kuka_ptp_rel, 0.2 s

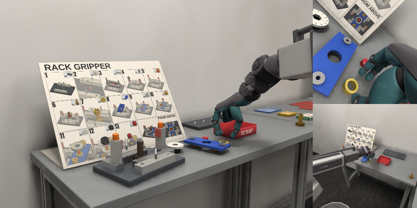R joints 32 79 101 28 -50 -48, 645 -280 43, 1 1 -100, 100 6 1, 33, tips 15 24 122, 24 73 123, 6 72 122, -8 28 67, -17 30 58. Torso joints 713. Camera 165 490 280, 71 -69 -16, -70 -72 -1

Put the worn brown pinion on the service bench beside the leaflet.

PTP_REL {A1 -0.24, A2 1.66, A3 -1.5, A4 -1.41, A5 -1.39, A6 1.37}
GRIP(41.6)
SET_ring({ring_x 0.1, ring_y 1.5, ring_z 3.4})
SET_little({little_x -0.7, little_y 1.0, little_z 4.8})
